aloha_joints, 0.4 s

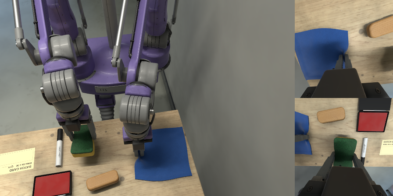R joints -6 0 100 -1 82 11, 390 -135 980, 0 0 -100, -8 -100 0, 54. L joints -18 15 109 -3 82 14, 442 29 915, 0 1 -100, -7 -100 -1, 6. Torso joints 280. Camera 794 -2 1644, -61 10 -78, 17 98 0
[-0.307, 0.269, 1.899, -0.049, 1.436, 0.237, 0.08, -0.102, -0.003, 1.753, -0.014, 1.432, 0.184, 0.68, 0.280]

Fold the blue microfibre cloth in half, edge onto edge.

[-0.126, 0.190, 1.799, 0.182, 1.420, 0.024, 0.09, -0.102, -0.002, 1.753, -0.014, 1.432, 0.183, 0.66, 0.280]
